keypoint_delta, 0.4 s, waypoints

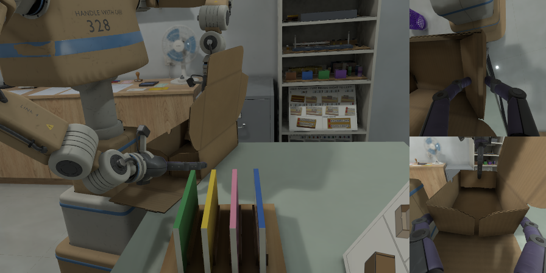R -103 328 765, 42 31 85, 90 0 -44, 126, tips 0 -88 137, 0 85 139. L 0 306 970, -8 98 -16, 44 18 88, 23, tips 0 20 146, 0 -19 147. Base. Camera 1169, -2 33 94, 100 7 0

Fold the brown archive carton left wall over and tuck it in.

R500499503500503499500503498t500499500i500501501 L489528484512496521525511547t500498499i500503500 B500500500
